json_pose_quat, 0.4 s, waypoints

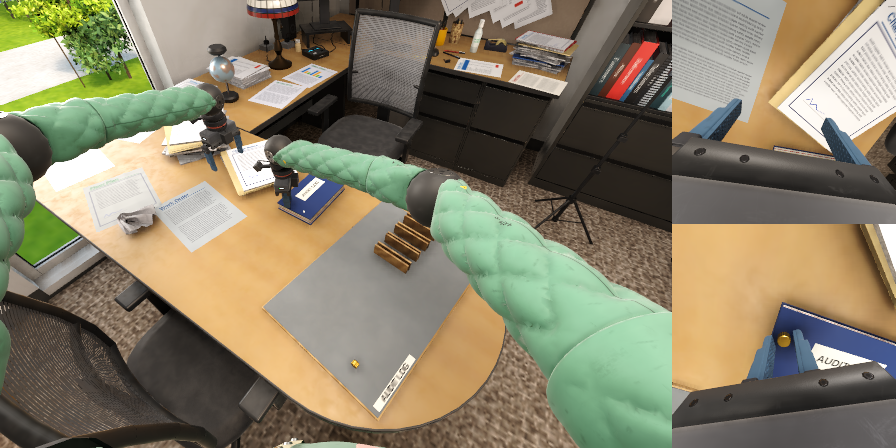R 896 197 48, 0 0 -100, 100 1 0, 26. L 992 407 152, 0 0 -100, 85 -52 0, 110. Base. Head 2 48. Camera 147 8 783, 66 2 -75, 3 -100 0
{"right": {"position": [0.896, 0.197, 0.048], "rotation": [0.000, 0.703, 0.711, -0.002], "gripper": 0.026}, "left": {"position": [0.992, 0.407, 0.152], "rotation": [0.001, 0.872, 0.489, 0.001], "gripper": 0.110}, "base": [0.000, 0.000, 0.000], "head": [0.032, 0.836]}

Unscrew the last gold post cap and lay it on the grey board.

{"right": {"position": [0.896, 0.197, 0.049], "rotation": [0.002, 0.939, 0.344, -0.002]}, "head": [0.032, 0.834]}
